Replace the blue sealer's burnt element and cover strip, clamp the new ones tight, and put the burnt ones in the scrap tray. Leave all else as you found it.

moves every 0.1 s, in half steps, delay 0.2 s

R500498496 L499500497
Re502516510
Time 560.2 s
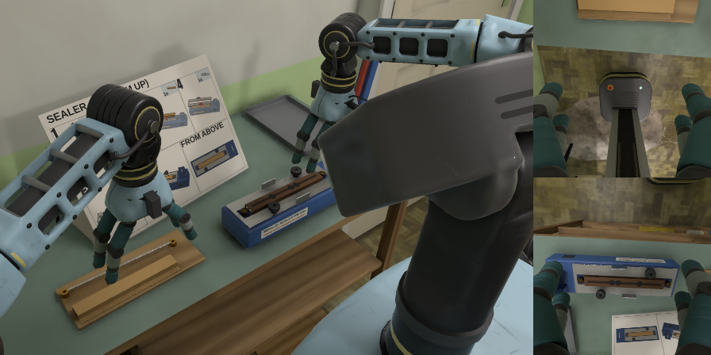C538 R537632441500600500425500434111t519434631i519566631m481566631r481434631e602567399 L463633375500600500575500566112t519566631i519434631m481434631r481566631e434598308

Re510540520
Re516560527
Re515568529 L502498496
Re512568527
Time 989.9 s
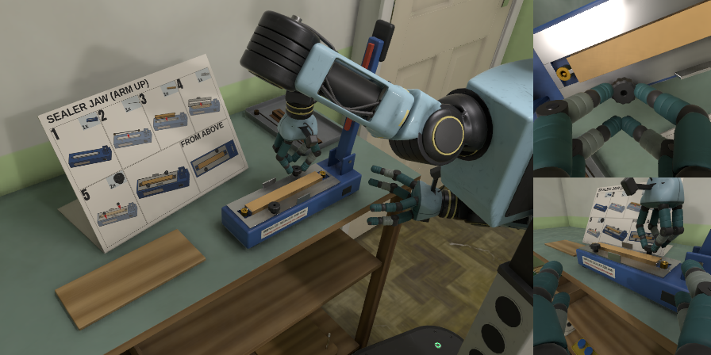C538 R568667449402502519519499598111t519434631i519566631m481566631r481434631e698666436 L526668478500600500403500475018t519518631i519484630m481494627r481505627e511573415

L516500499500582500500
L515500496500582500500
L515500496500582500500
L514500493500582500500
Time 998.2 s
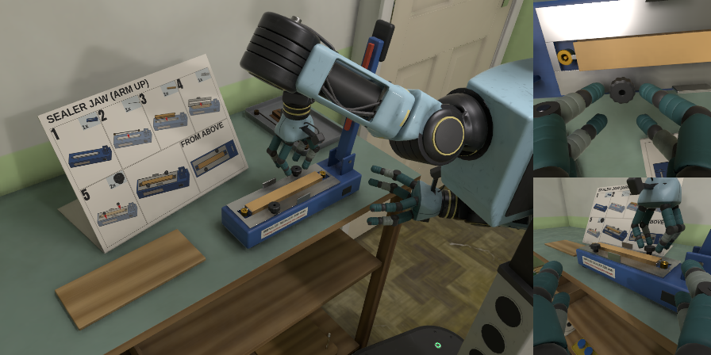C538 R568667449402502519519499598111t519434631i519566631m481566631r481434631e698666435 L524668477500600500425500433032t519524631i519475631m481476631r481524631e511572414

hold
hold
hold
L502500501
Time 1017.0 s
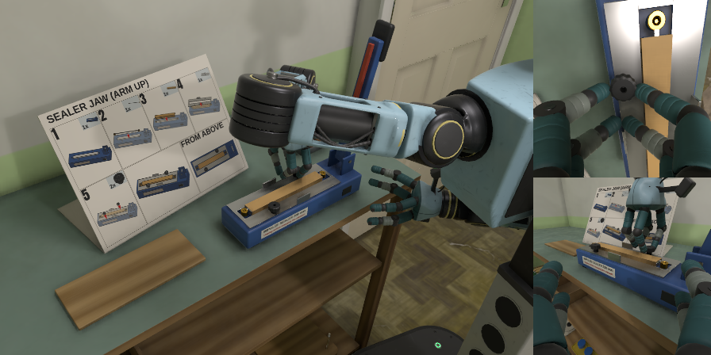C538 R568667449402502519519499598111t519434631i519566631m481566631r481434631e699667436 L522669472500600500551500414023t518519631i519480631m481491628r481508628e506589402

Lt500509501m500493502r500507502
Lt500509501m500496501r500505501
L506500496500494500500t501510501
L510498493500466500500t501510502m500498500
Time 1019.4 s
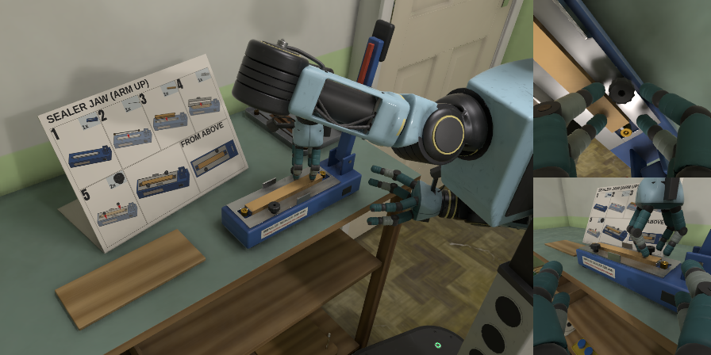C538 R568667449402502519519499598111t519434631i519566631m481566631r481434631e698666435 L531669475500600500493500600033t519524631i519476631m481476631r481524631e508580410

L491500514500392500500
L490500513500392500500
L489500510502392501500
L490498508502394501500
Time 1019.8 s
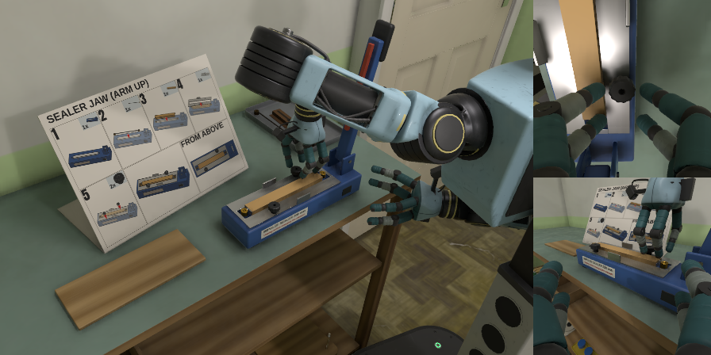C538 R568667449402502519519499598111t519434631i519566631m481566631r481434631e698666435 L530669477500600500435500576032t519524631i519476631m481476631r481524631e509577414

L486498507502394501500
L486500502500394500500
L483500499500392500500e505494498
L484500497500392500500
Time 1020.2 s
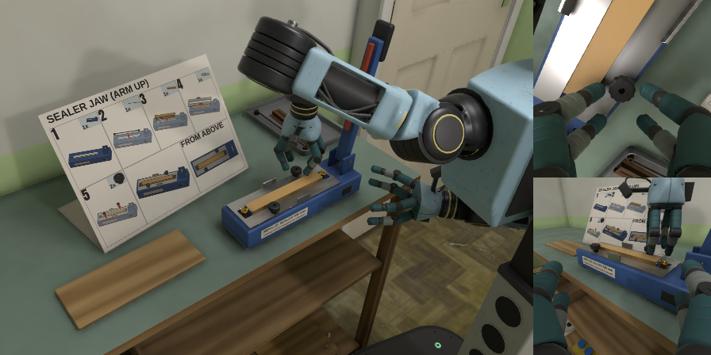C538 R568667450402502519519499598111t519434631i519566631m481566631r481434631e698666435 L528669479500600500401500516032t519524631i519476631m481476631r481524631e510574416

L485500495502392501500
L487498494500394500500
L489498490500398500500
L493498492500426500500
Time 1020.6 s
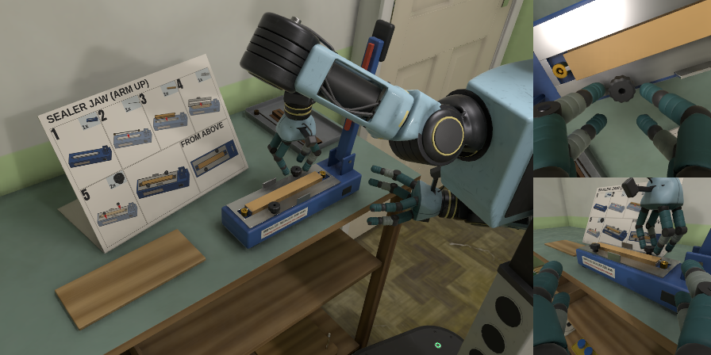C538 R568667450402502519519499598111t519434631i519566631m481566631r481434631e698667436 L525669479500600500408500461033t519524631i519476631m481476631r481524631e511573415

L498498495499460502500
hold
hold
L503498499500500500500
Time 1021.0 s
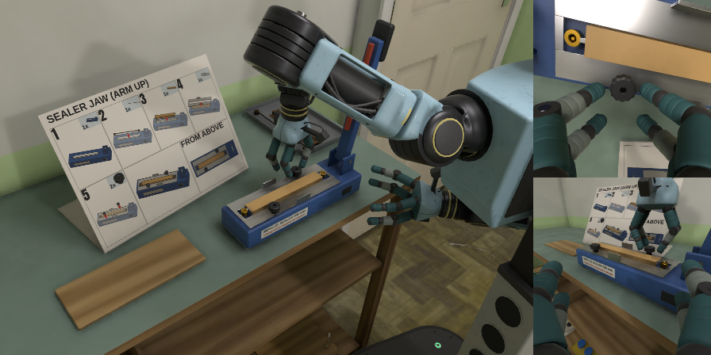C538 R568667450402502519519499598111t519434631i519566631m481566631r481434631e698667436 L523669478500600500436500423033t519524631i519476631m481476631r481524631e512571415

hold
hold
L501496498
L502496496
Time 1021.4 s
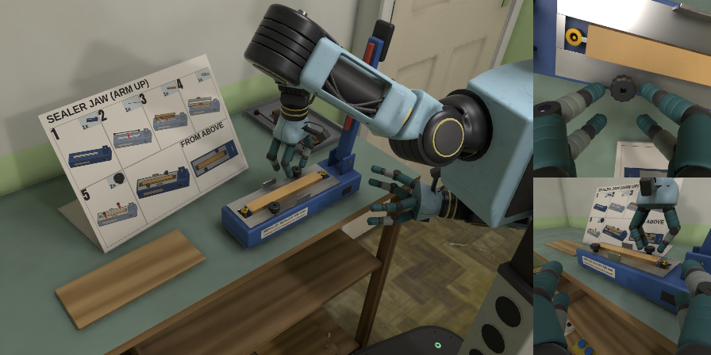C538 R568667450402502519519499598111t519434631i519566631m481566631r481434631e698667436 L523669477500600500437500422033t519524631i519476631m481476631r481524631e512571415

hold
hold
hold
L502498501t500494500i500505500m500505500r500496500
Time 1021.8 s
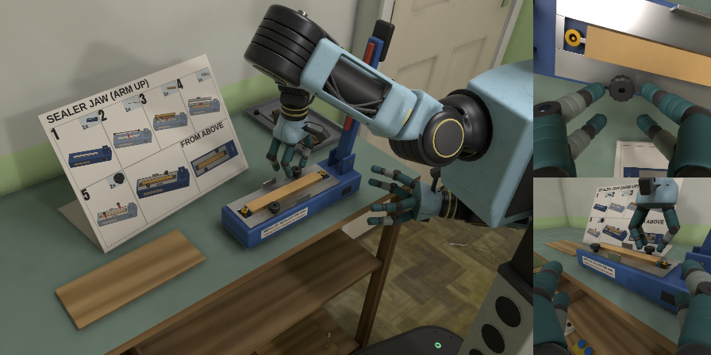C538 R568667449402502519519499598111t519434631i519566631m481566631r481434631e698667436 L523669477500600500437500422033t519524631i519476631m481476631r481524631e512571415

Lm500510500r500490500
Lt500494500i500506500m500505500r500496500
L503498499t500494500i500506500m500505500r500496500
L503498499500502500500t500498500i500501500m500501500
L505498503500524500500t500494498i500509497m500508498r500492498
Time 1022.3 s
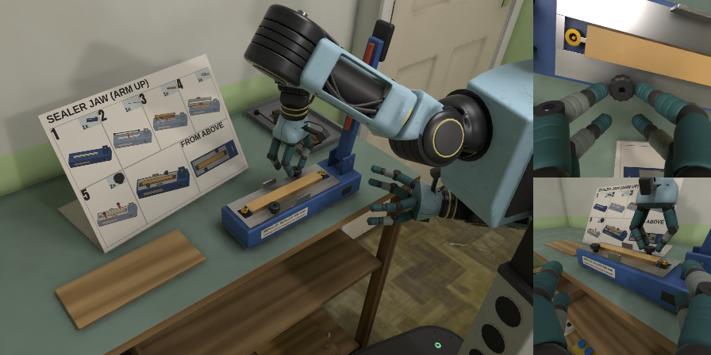C538 R568667450402502519519499598111t519434631i519566631m481566631r481434631e698667436 L523669477500600500437500422024t519520632i519480631m481482631r481518631e512571415

L508498506500552500500t500488495i500518493m500516494r500484494
L512500508500574500500t500484493i500524489m500521490r500479490
L515498507500584500500r500484492
L515498505500586500500t500484493i500525489m500512494r500488494
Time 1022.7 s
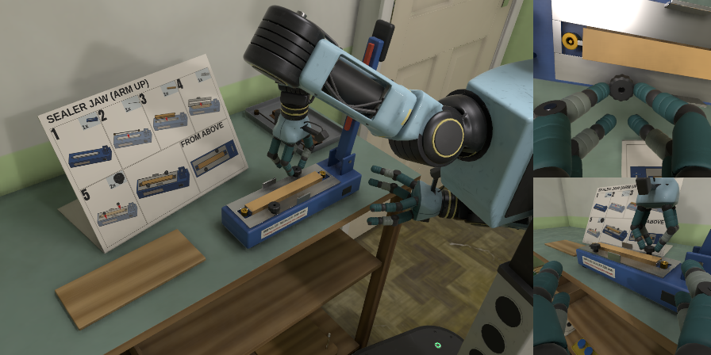C538 R568667449402502519519499598111t519434631i519566631m481566631r481434631e698667436 L523668478500600500428500430021t519518631i519481631m481489629r481511629e512571415

L516498503500586500500
L517498501500584500500t500484494
L519498498500584500500
L520498496500586500500
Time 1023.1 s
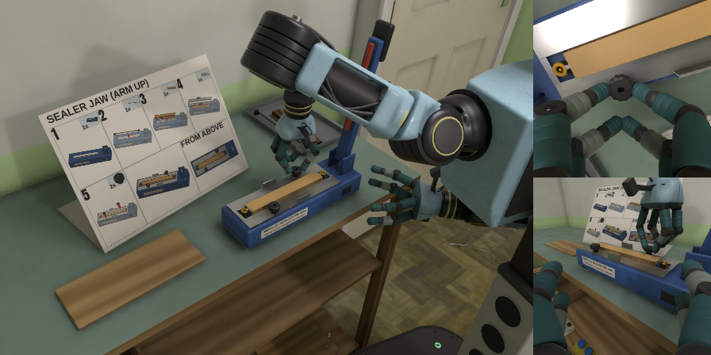C538 R568667450402502519519499598111t519434631i519566631m481566631r481434631e698667436 L525669479500600500404500473019t519517631i519482631m481495627r481506627e511573416

L518498495500586500500
L517498492500586500500
L515498492500584500500
L514498489500584500500
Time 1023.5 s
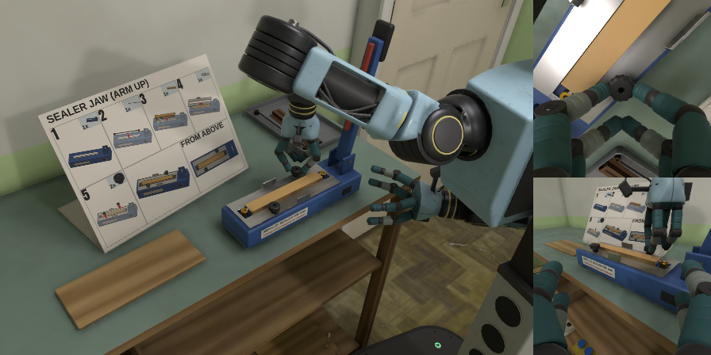C538 R568667450402502519519499598111t519434631i519566631m481566631r481434631e698667436 L528669479500600500403500523019t519517631i519482631m481495627r481506627e510575416

L514496489500584500500
L512496488500586500500
L511498485500586500500
L509498485500586500500e491520481
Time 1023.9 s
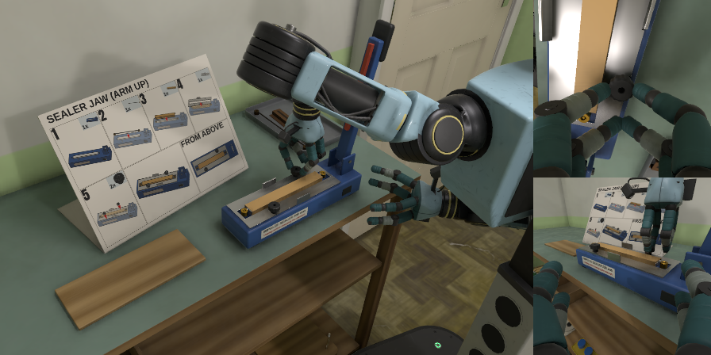C538 R568667450402502519519499598111t519434631i519566631m481566631r481434631e698667436 L530669478500600500426500567019t519517631i519482631m481495627r481506627e509576414

L508498484500584500500
L505498485499586502500
L503498484499586502500
L501498483500586500500
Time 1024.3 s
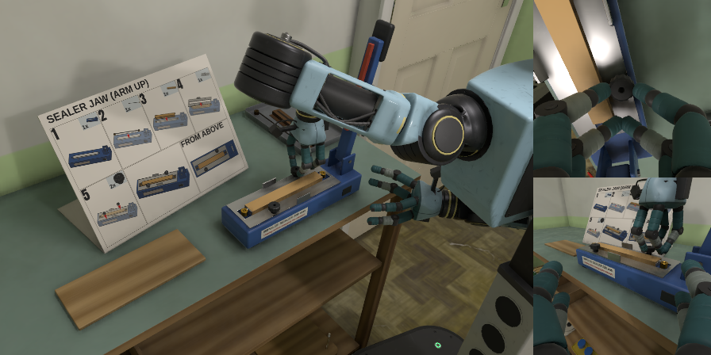C538 R568667450402502519519499598111t519434631i519566631m481566631r481434631e698667436 L532669476500600500468500595019t519517631i519482631m481495627r481506627e508579411

L499498484500584500500
L496498485500584500500
L494498484499584502500
L493498486499586502500
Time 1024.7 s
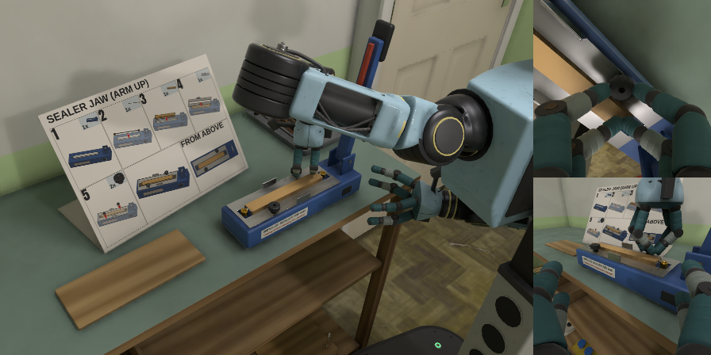C538 R568667450402502519519499598111t519434631i519566631m481566631r481434631e698667436 L532669473500600500518500598019t519517631i519482631m481495627r481506627e507582408

L491498487500586500500
L490498489500586500500
L489498490500584500500
L488498492501584503500
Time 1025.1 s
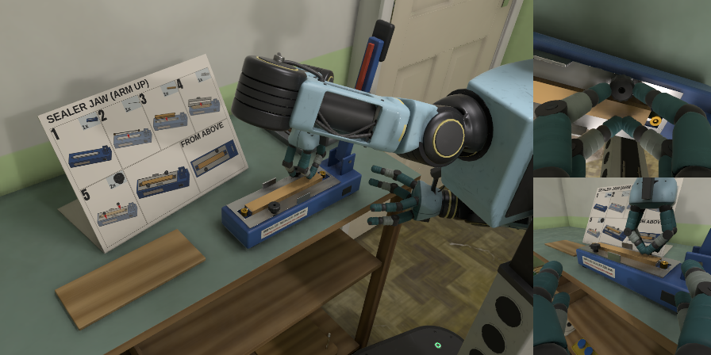C538 R568667450402502519519499598111t519434631i519566631m481566631r481434631e698667436 L531669471500600500564500577019t519517631i519482631m481495627r481506627e507585405

L487498494501584503500
L486498496500586500500
L486498498500586500500
L485498500499586502500
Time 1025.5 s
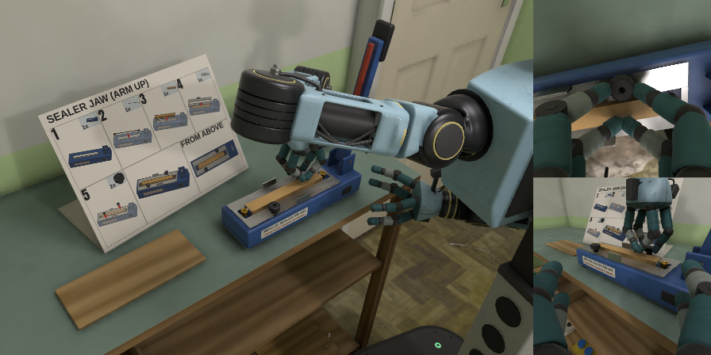C538 R568667449402502519519499598111t519434631i519566631m481566631r481434631e698667436 L529669469500600500593500537019t519517631i519482631m481495627r481506627e507588401

L486498502501584503500
L485498504501584503500
L486498507500586500500
L488498508500586500500
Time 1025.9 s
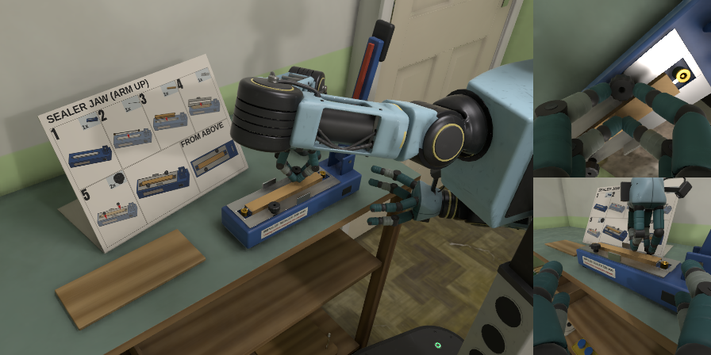C538 R568667449402502519519499598111t519434631i519566631m481566631r481434631e698667436 L526669469500600500599500487019t519517631i519482631m481495627r481506627e506590400

L489498510500586500500
L490498511500584500500
L492498512500582500500
L496498509502560501500
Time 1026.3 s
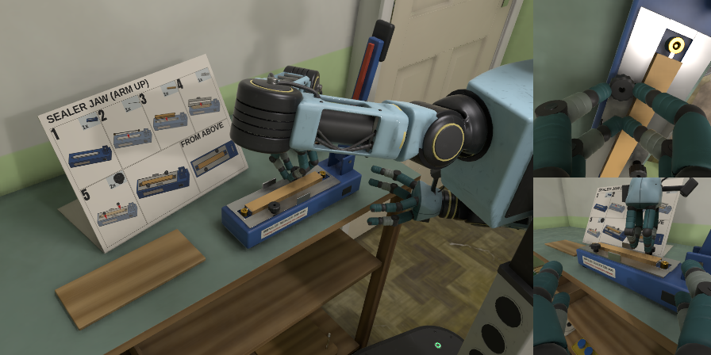C538 R568667449402502519519499598111t519434631i519566631m481566631r481434631e698667436 L524669470500600500580500441019t519517631i519482631m481495627r481506627e506590400

hold
L501498503502512501500
hold
hold
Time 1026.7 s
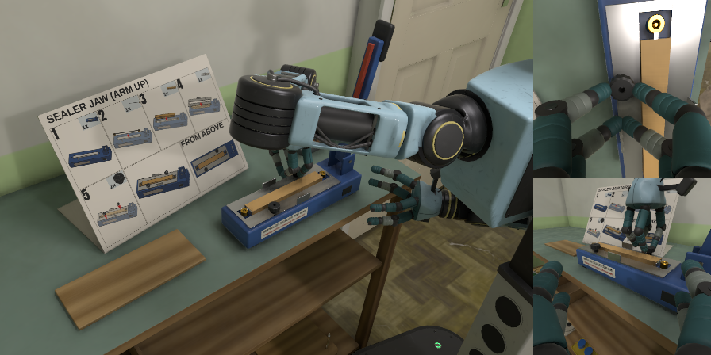C538 R568667449402502519519499598111t519434631i519566631m481566631r481434631e698667436 L523669471500600500553500415019t519517631i519482631m481495627r481506627e506589401

hold
Lt500491497i500514495m500507497r500494497
Lt500499500i500501500m500501500r500499500
Lt500502500i500498500m500498500r500502500
Lt500504500i500496500m500496500r500504500
Lt500506499i500493499m500489501r500510501
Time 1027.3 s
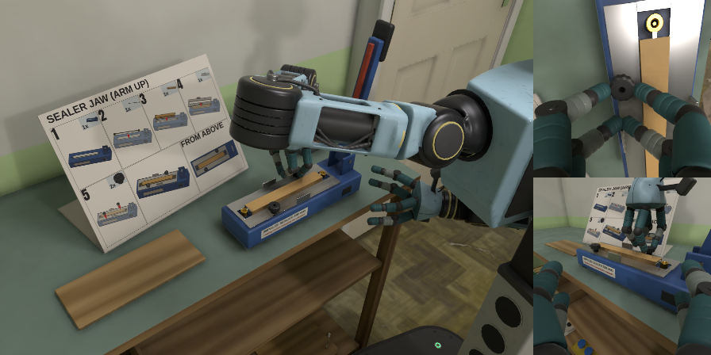C538 R568667449402502519519499598111t519434631i519566631m481566631r481434631e698667436 L523669471500600500551500414021t519519632i519481631m481494628r481507628e506589401

Lt500506499m500487502r500512502
Lt500503500i500497500m500488503r500512503
Lm500491502r500509502
L503498497500484500500t500499500i500501500
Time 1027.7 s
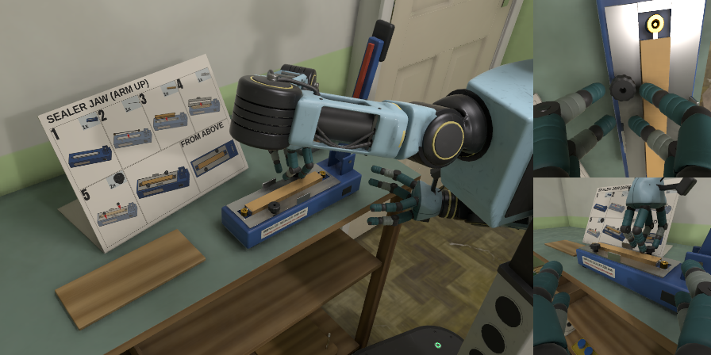C538 R568667450402502519519499598111t519434631i519566631m481566631r481434631e698667436 L523669472500600500551500414034t519525631i519475631m481483629r481516629e506589401

L508498493500450500500i500501500r500503501
L511498490500420500500r500502501
L515498487500400500500
L516498490500394500500
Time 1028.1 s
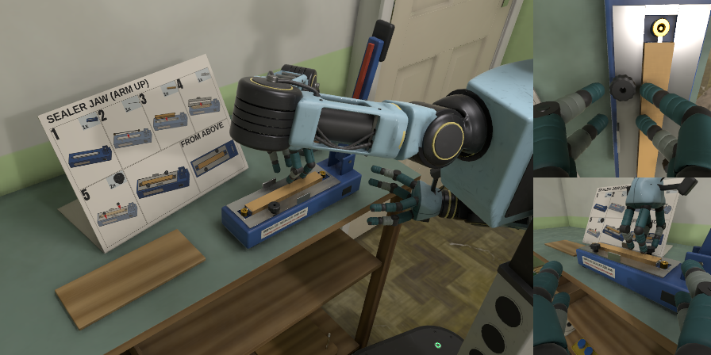C538 R568667450402502519519499598111t519434631i519566631m481566631r481434631e698667436 L523669471500600500564500423033t519525631i519475631m481477631r481523630e506590400

L518498491500394500500
L518498495500394500500
L519500498500394500500
L520500500498392499500
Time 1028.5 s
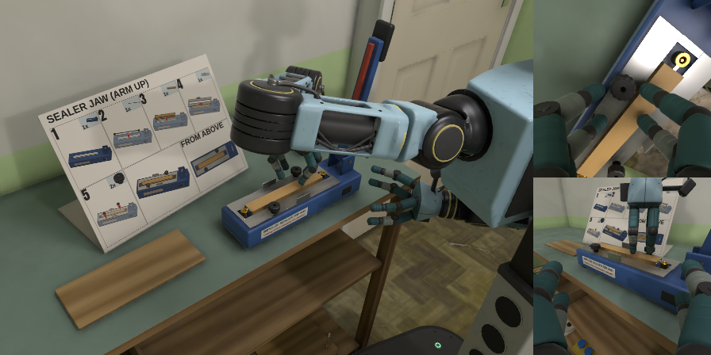C538 R568667449402502519519499598111t519434631i519566631m481566631r481434631e698667436 L525668469500600501597500475033t519524631i519476631m481477631r481524631e506590399

L518498504500392500500
L519498507500392500500
L518498508500394500500
L517498510500394500500
